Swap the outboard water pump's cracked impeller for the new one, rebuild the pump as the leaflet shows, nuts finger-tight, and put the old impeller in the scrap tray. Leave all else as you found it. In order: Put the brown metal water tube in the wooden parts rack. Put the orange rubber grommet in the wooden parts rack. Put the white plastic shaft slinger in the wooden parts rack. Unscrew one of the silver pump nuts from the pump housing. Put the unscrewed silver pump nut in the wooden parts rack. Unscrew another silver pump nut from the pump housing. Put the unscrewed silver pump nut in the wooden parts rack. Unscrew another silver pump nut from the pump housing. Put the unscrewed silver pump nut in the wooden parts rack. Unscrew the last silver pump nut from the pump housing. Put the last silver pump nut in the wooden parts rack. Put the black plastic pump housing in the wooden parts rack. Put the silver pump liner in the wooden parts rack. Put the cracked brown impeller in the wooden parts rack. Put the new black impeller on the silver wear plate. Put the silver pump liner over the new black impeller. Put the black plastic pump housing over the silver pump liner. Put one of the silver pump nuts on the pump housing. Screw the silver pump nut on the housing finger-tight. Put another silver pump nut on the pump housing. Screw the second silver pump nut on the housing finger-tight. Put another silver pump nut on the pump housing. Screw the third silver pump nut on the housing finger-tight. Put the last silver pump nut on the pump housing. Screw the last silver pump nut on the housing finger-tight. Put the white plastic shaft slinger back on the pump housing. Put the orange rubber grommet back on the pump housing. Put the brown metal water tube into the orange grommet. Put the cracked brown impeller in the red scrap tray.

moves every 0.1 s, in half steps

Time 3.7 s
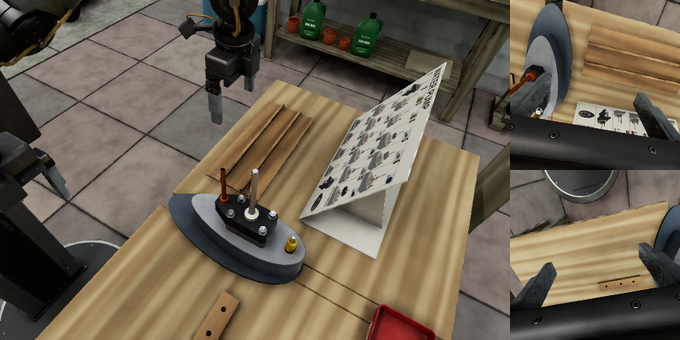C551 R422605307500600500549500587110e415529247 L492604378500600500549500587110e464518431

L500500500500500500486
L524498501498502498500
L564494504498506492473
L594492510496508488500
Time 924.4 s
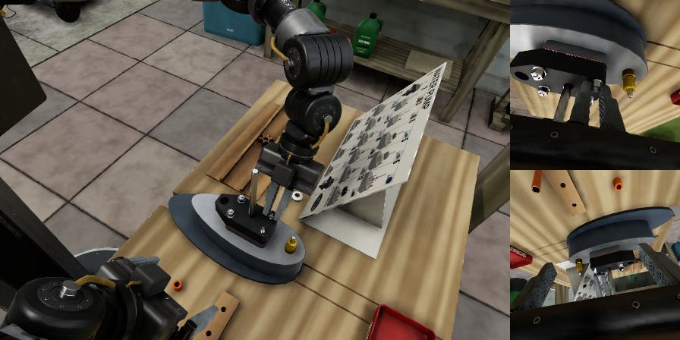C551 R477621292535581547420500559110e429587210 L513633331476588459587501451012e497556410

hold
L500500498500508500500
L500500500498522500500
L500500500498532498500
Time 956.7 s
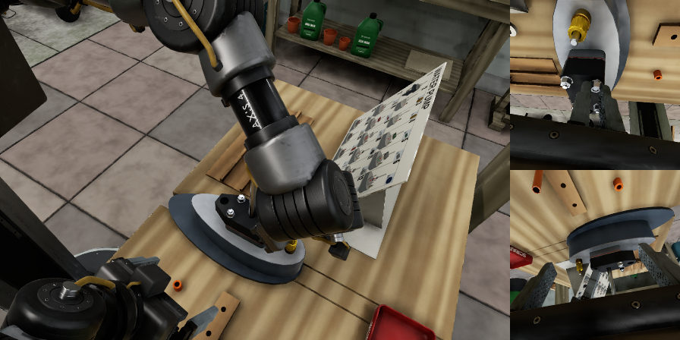C551 R477621292535581547420500559110e429587210 L508632325468588534428500431012e487538339

L501500504500544500500
L500500502500542500500
L500500502500542500500
L500500502502542500500
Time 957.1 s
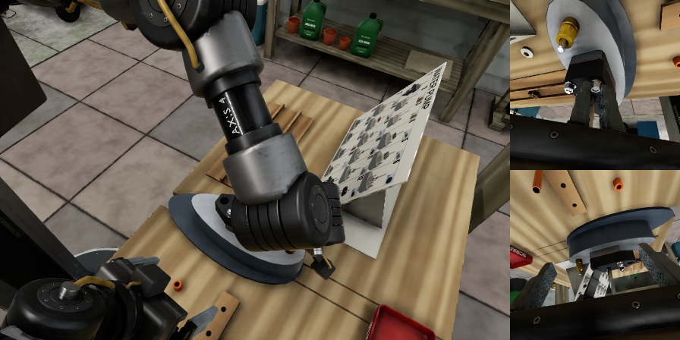C551 R477621292535581547420500559110e429587210 L508632325480589542410500456012e484536336

L502500502502542500500e495492493
L502500502500542502500
L502500502500542502500e501490504
L502500502500542500500
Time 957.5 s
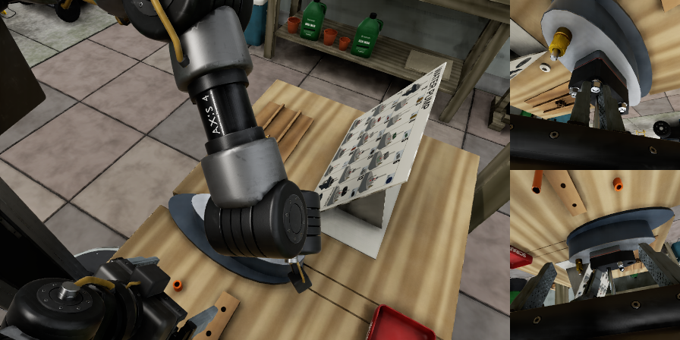C551 R477621292535581547420500559110e429587210 L508632325493588546401500484012e484534335

L502502502500542500500e505494509
L502500502500542500500
L502500502500540500500
L502500502500540502500e506492513
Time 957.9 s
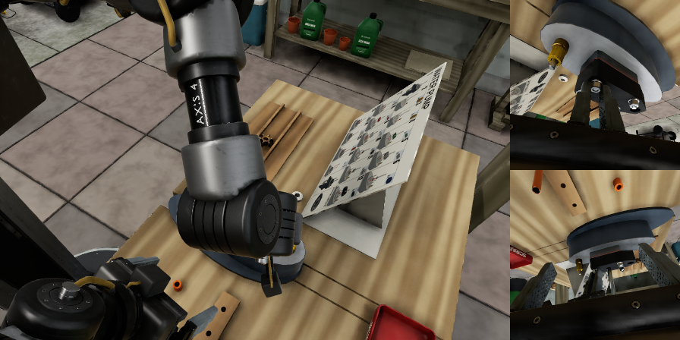C551 R477621292535581547420500559110e429587210 L509632325507588546401501514012e484531336

L502500502500542502500
L502500502500542500500
L502500502500542500500
L502500502502532500500
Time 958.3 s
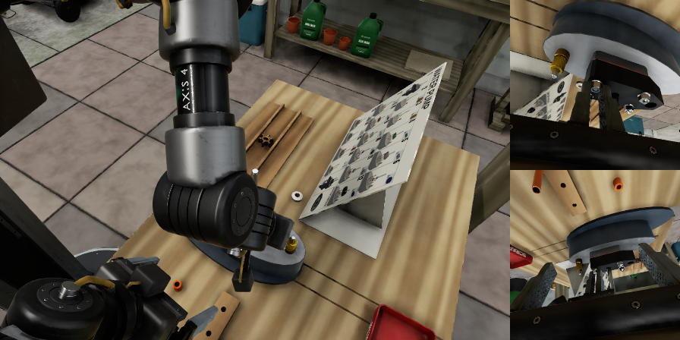C551 R477621292535581547420500559110e429587210 L509632325520588542409501543012e485528339

hold
L500500502500504500500
hold
hold
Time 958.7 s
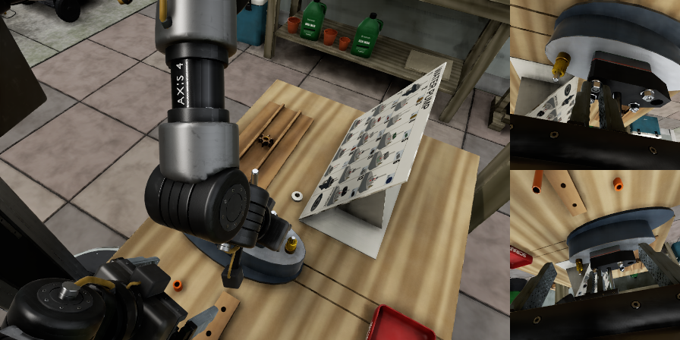C551 R477621292535581547420500559110e429587210 L509632325524588540413500549012e485527339

L500500502502500500514
L500500502502500500510
L500500502500498500500
hold
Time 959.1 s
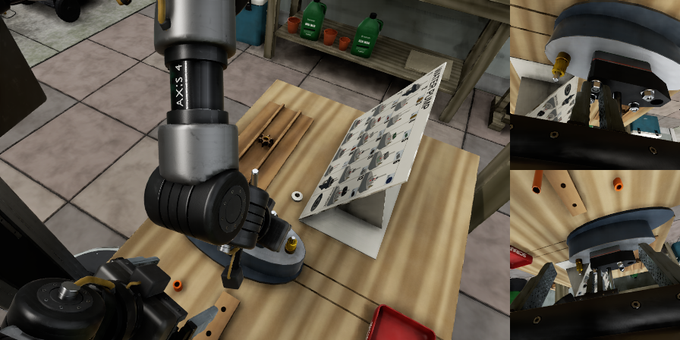C551 R477621292535581547420500559110e429587210 L509632325523588541413500549012e485527339

hold
hold
L500500502
hold
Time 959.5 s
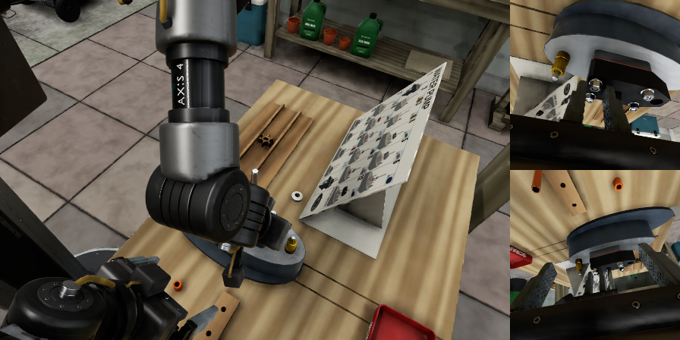C551 R477621292535581547420500559110e429587210 L509632325523588541413500549022e485527339

L500500500500498500500
L500500500500484500500
L498500500500468500500
L498498500500460500500
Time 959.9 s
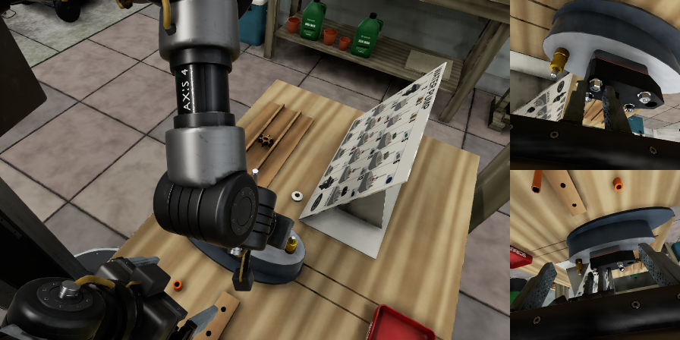C551 R477621292535581547420500559110e429587210 L509632325517588544407500536022e485529338

L498500500500458500500
L498500500500458500500
L498500500500458500500
L498498502500458500500
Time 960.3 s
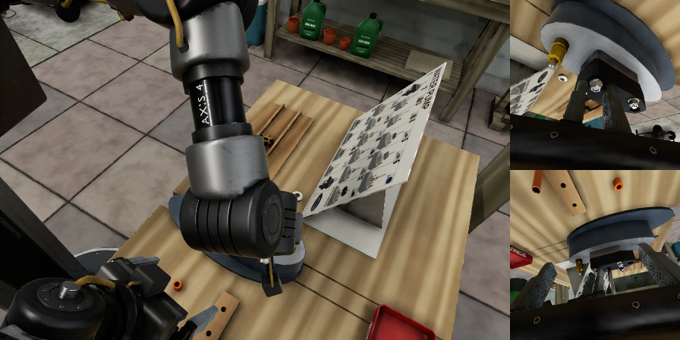C551 R477621292535581547420500559110e429587210 L509632325503588547400500507022e485533337

L498500502500458500500
L498500500500458500500
L498502500500458500500
L498500500500458500500e499512496
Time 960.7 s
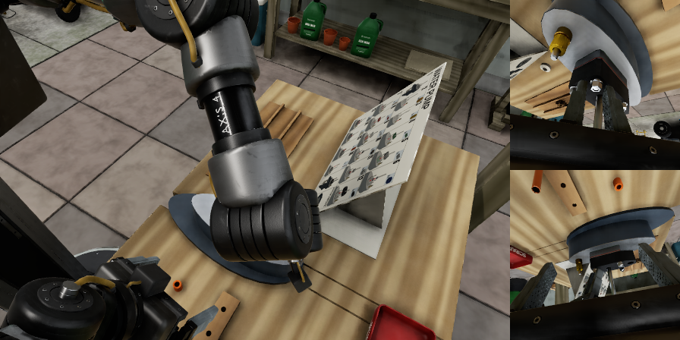C551 R477621292535581547420500559110e429587210 L508632325489588546403500477022e485538337

L498502502500458500500
L498500500500458500500
L498500500500458500500e502508500
L500498500500458500500
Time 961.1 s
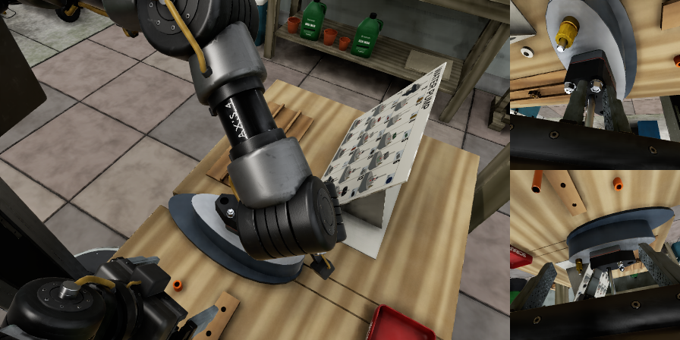C551 R477621292535581547420500559110e429587210 L508632325476588541414500449022e486540337

L500500500500458500500e505502507
L498502500500458500500
L498498500500458500500
L498498500500458500500e514500524
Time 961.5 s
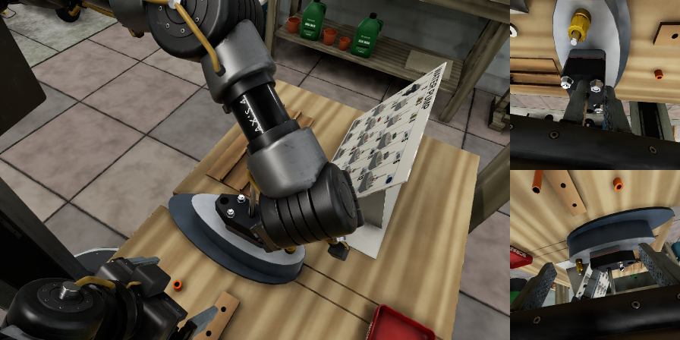C551 R477621292535581547420500559110e429587210 L508632325466588532433500426022e487541339

L498500500500458500500
L498498500500458500500
L498500498500456500500e519500537
L500500500500458500500
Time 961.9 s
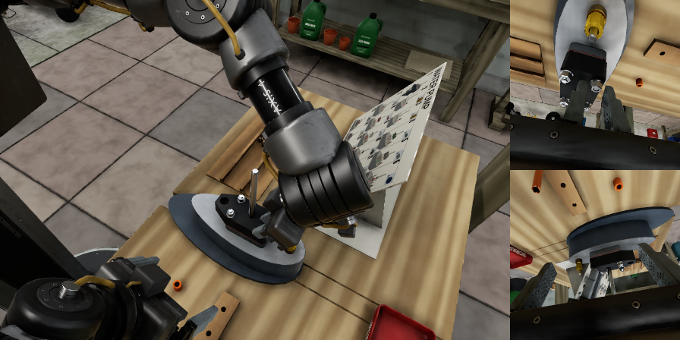C551 R477621292535581547420500559110e429587210 L507632325458588521458501409022e490542345

L498500500498458500500
L498500498498458500500
L498500498500458502500e520500552
L498498498500458502500
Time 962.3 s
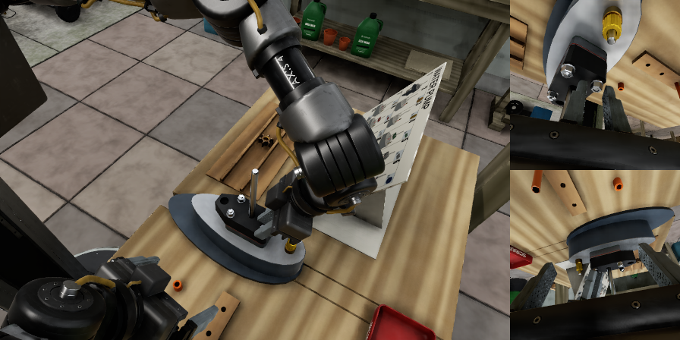C551 R477621292535581547420500559110e429587210 L507632324453588507486500401022e495542355

L498498498500460500500
L500498500500474500500
L502500502500490500500
L500500500
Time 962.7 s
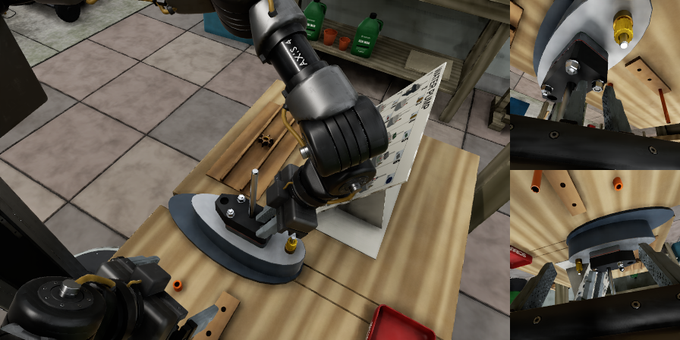C551 R477621292535581547420500559110e429587210 L507632324453588500501500400022e497543363

hold
hold
L500500500500500500478
hold
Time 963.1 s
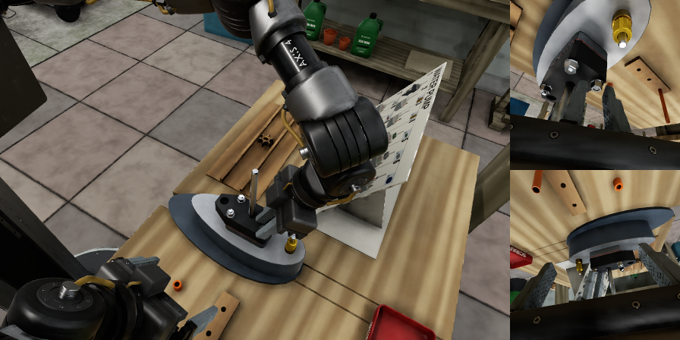C551 R477621292535581547420500559110e429587210 L507632324453588500501500400015e497543363

hold
hold
hold
hold
L500500502500510500500
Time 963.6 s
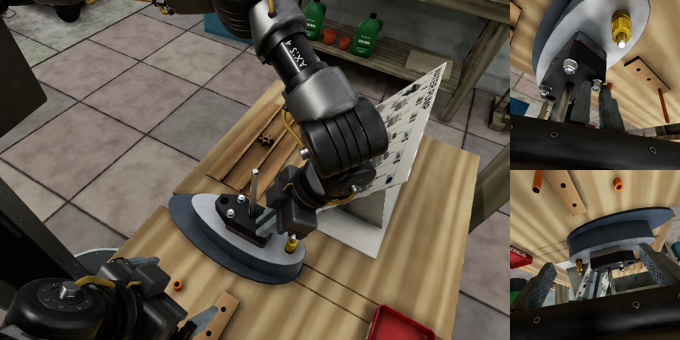C551 R477621292535581547420500559110e429587210 L507632324453588500501500400012e497543363

L502500502500526500500
L501500504500536500500
L501500504500542500500
L499500504500542500500
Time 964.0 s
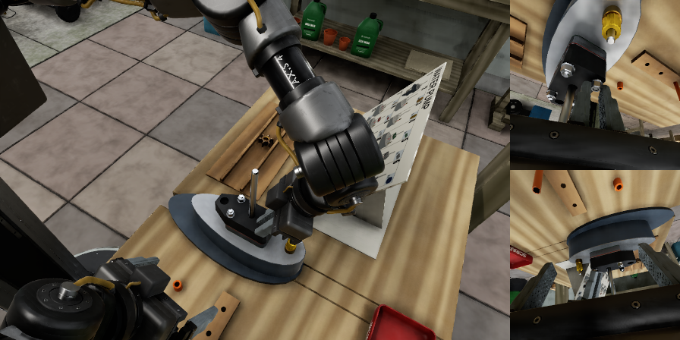C551 R477621292535581547420500559110e429587210 L507632324454588510479500402012e494541354

L499500504500542498500
L502500502500542498500
L501500504500544500500
L501500504500544500500
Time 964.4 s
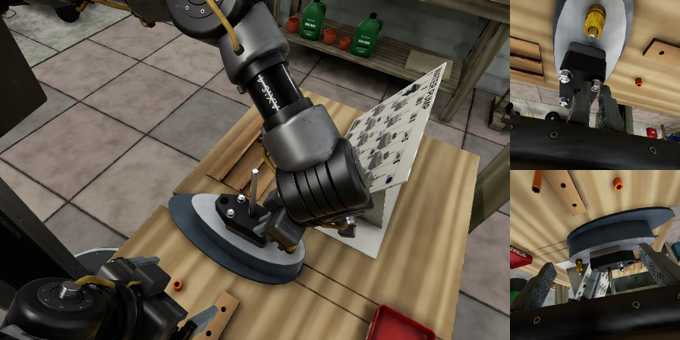C551 R477621292535581547420500559110e429587210 L507632324459588523451500413012e490539344

L502500502500542500500
L502500502500542500500
L502500502500542500500
L502500502500542500500
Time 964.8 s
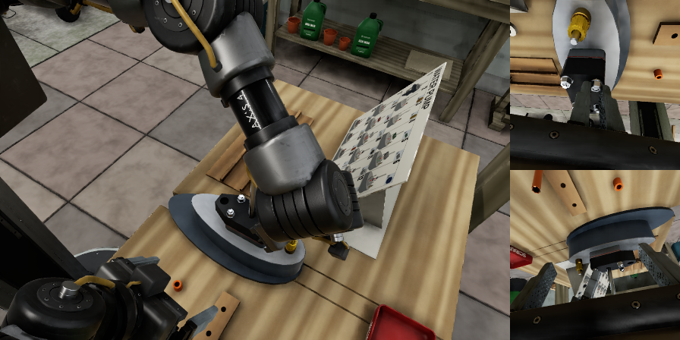C551 R477621292535581547420500559110e429587210 L508632325468588534427500431012e486539338

L502500502500542500500
L502500502500542500500
L502500502500542500500
L502500502500542500500
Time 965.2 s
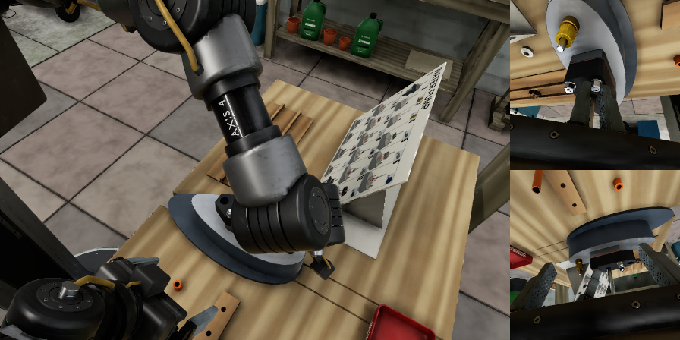C551 R477621292535581547420500559110e429587210 L508632325479588542410500456012e484537335

L502500502500542500500e496486497
L502500502500542500500
L502500502500540500500e501490504
L502500502500542500500
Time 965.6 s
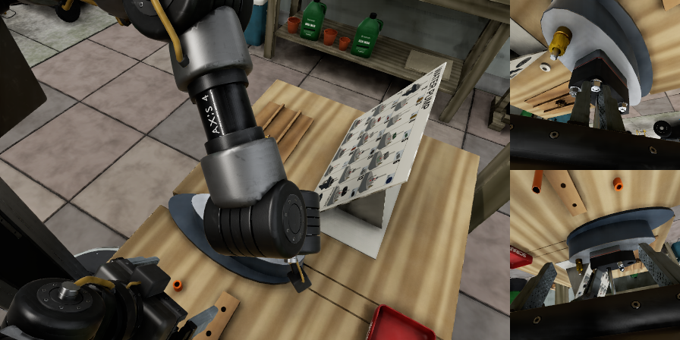C551 R477621292535581547420500559110e429587210 L508632325493588547401500484012e484534335

L502500502500542500500e506492511
L502500502500542500500
L502500502500540502500
L500500502500542502500e501484508
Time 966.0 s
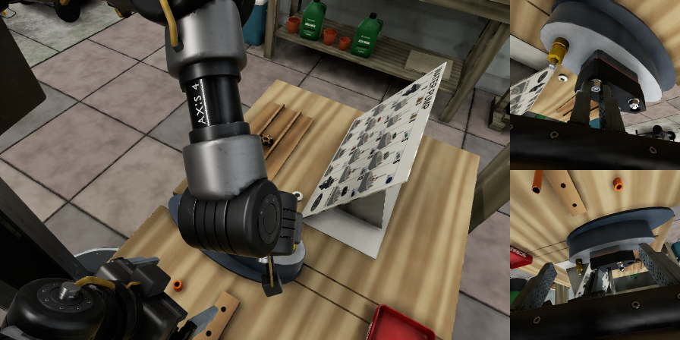C551 R477621292535581547420500559110e429587210 L509632325507588546401500514012e484531336

L500500502500542500500e506492513
L500500500500542500500
L500502500500540502500
L500502500500532500500
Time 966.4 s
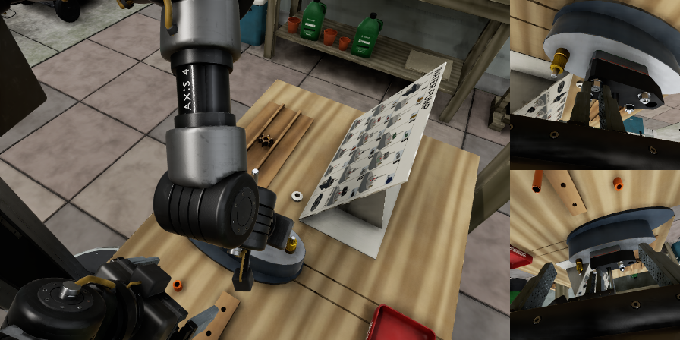C551 R477621292535581547420500559110e429587210 L509632325520588542410500543012e485528339

L498502502500516500500
hold
L498502502502500502500
hold
